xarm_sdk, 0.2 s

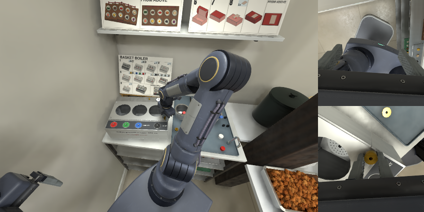R 293 -406 161, 0 -1 -100, -98 20 0, 25. L 250 157 381, 0 0 -100, 34 -94 0, 110. Base. Head -47 48. Camera 25 -58 765, 46 -49 -74, -73 -68 0
right.set_servo_cartesian([292.6, -406.4, 160.5, -179.9, -0.4, -101.5])
right.set_gripper_position(191)
left.set_servo_cartesian([250.5, 156.6, 381.3, 179.9, -0.1, 19.8])
left.set_gripper_position(850)
base.move(0.0, 0.0, 0.0)
head.move(-47.0, 48.1)

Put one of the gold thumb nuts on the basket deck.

right.set_servo_cartesian([293.9, -406.1, 159.0, -180.0, -0.4, -130.8])
right.set_gripper_position(307)
left.set_servo_cartesian([250.2, 156.7, 381.3, 179.9, -0.1, 19.8])
